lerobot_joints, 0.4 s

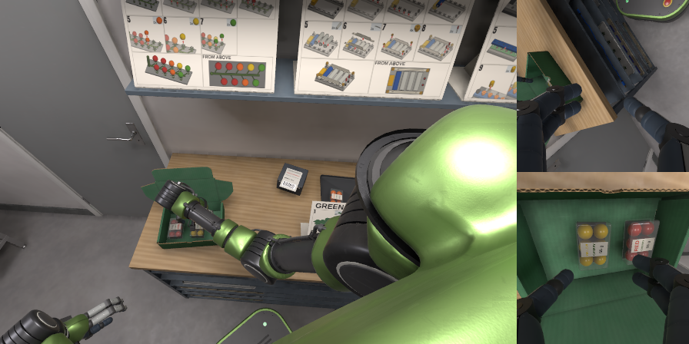R joints -20 19 75 -24 -109 -43, 570 -78 985, 23 13 -96, 45 87 23, 69, tips 0 -44 145, 12 43 146, -12 43 146. L joints 19 -10 116 -4 -100 -103, 404 256 1035, 14 -56 -81, -5 82 -57, 50, tips 0 34 145, 12 -33 146, -12 -33 146. Torso joints 835. Base. Head -36 53. Camera 94 -43 1832, 48 -35 -80, -59 -81 0
{"right_j1.pos": -20.4, "right_j2.pos": 18.6, "right_j3.pos": 75.1, "right_j4.pos": -24.2, "right_j5.pos": -108.5, "right_j6.pos": -43.2, "right_grip.pos": 55, "right_thumb_x.pos": 0.0, "right_thumb_y.pos": -43.9, "right_thumb_z.pos": 145.3, "right_index_x.pos": 11.5, "right_index_y.pos": 42.6, "right_index_z.pos": 146.2, "right_middle_x.pos": -11.5, "right_middle_y.pos": 42.7, "right_middle_z.pos": 146.5, "left_j1.pos": 19.2, "left_j2.pos": -10.0, "left_j3.pos": 115.9, "left_j4.pos": -3.8, "left_j5.pos": -100.1, "left_j6.pos": -102.8, "left_grip.pos": 40, "left_thumb_x.pos": 0.0, "left_thumb_y.pos": 33.8, "left_thumb_z.pos": 145.4, "left_index_x.pos": 11.5, "left_index_y.pos": -32.9, "left_index_z.pos": 146.3, "left_middle_x.pos": -11.5, "left_middle_y.pos": -33.3, "left_middle_z.pos": 146.3, "t1.pos": 834.6, "forward.pos": 0.0, "left.pos": 0.0, "turn_left.pos": 0.0, "pan.pos": -36.0, "tilt.pos": 53.0}

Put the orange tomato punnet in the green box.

{"right_j1.pos": -15.7, "right_j2.pos": 4.8, "right_j3.pos": 97.5, "right_j4.pos": -30.4, "right_j5.pos": -108.3, "right_j6.pos": -53.4, "right_grip.pos": 60, "right_thumb_x.pos": 0.0, "right_thumb_y.pos": -47.8, "right_thumb_z.pos": 145.3, "right_index_x.pos": 11.5, "right_index_y.pos": 46.3, "right_index_z.pos": 146.3, "right_middle_x.pos": -11.5, "right_middle_y.pos": 46.6, "right_middle_z.pos": 146.5, "left_j1.pos": 19.2, "left_j2.pos": -10.1, "left_j3.pos": 116.1, "left_j4.pos": -3.8, "left_j5.pos": -100.1, "left_j6.pos": -102.8, "left_grip.pos": 40, "left_thumb_x.pos": 0.0, "left_thumb_y.pos": 34.0, "left_thumb_z.pos": 145.4, "left_index_x.pos": 11.5, "left_index_y.pos": -33.5, "left_index_z.pos": 146.2, "left_middle_x.pos": -11.5, "left_middle_y.pos": -33.4, "left_middle_z.pos": 146.2, "t1.pos": 834.5, "forward.pos": 0.1, "left.pos": 0.0, "turn_left.pos": 0.0, "pan.pos": -35.9, "tilt.pos": 53.0}
